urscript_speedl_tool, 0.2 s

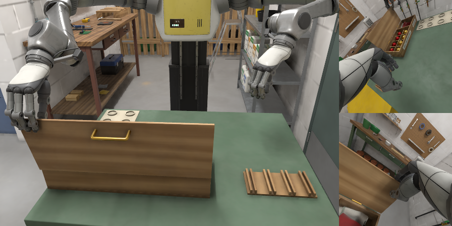R -329 310 549, -3 96 -26, -11 -26 -96, 19, tips 16 34 134, 25 69 135, 7 69 135, -12 68 132. L 290 350 800, 0 100 0, 77 0 63, 43, tips 14 -22 134, 24 -81 135, 6 -82 135, -11 -82 131. Base. Camera 539, -1 47 88, 100 3 0

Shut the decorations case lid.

speedl(in_tool([0.000, -0.050, -0.018, -0.04, 0.03, -0.04]), a=5) # right
rq_move(222) # right
set_thumb([0.003, 0.042, -0.010]) # right
set_index([-0.005, -0.017, -0.005]) # right
set_middle([0.000, -0.007, 0.000]) # right
set_ring([0.000, -0.003, -0.004]) # right
speedl(in_tool([0.055, -0.113, -0.053, -0.01, 0.01, -0.30]), a=5) # left
rq_move(160) # left
set_thumb([0.001, 0.002, 0.000]) # left
set_index([0.000, 0.000, 0.000]) # left
set_middle([0.000, 0.000, 0.000]) # left
set_ring([0.000, 0.000, 0.000]) # left
set_base([0.000, 0.000, 0.00])
